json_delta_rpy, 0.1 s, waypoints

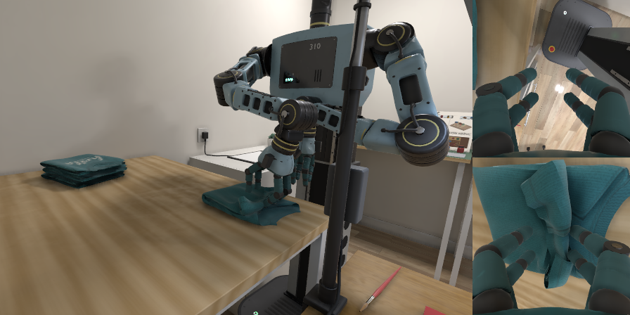R 370 70 887, 2 -38 -93, -6 92 -38, 44, tips 19 -30 131, 19 30 131, -19 30 131, -19 -30 131. L 167 56 887, 0 0 -100, -94 -34 0, 35, tips 19 26 131, 19 -26 131, -19 -25 131, -19 25 131. Base. Camera 863 480 1114, -68 -71 -21, -73 69 4

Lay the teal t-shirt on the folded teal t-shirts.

{"right": {"position": {"x": 0.0, "y": 1.6, "z": 0.8}, "rotation": {"roll": 0.5, "pitch": 0.0, "yaw": 0.0}, "grip": 0.39, "thumb": {"thumb_x": 0.0, "thumb_y": 0.1, "thumb_z": 0.0}, "index": {"index_x": 0.0, "index_y": 0.1, "index_z": -0.1}, "middle": {"middle_x": 0.0, "middle_y": -0.3, "middle_z": 0.0}, "ring": {"ring_x": 0.0, "ring_y": -0.6, "ring_z": 0.0}}, "left": {"position": {"x": 0.0, "y": -0.8, "z": 0.0}, "rotation": {"roll": 0.0, "pitch": 0.1, "yaw": 0.3}, "thumb": {"thumb_x": 0.0, "thumb_y": 0.1, "thumb_z": 0.0}, "index": {"index_x": 0.0, "index_y": -0.1, "index_z": -0.1}, "middle": {"middle_x": 0.0, "middle_y": -0.1, "middle_z": 0.0}, "ring": {"ring_x": 0.0, "ring_y": 0.1, "ring_z": -0.1}}, "base": {"forward": 0.7, "left": 0.0, "turn_left": 0.0}}
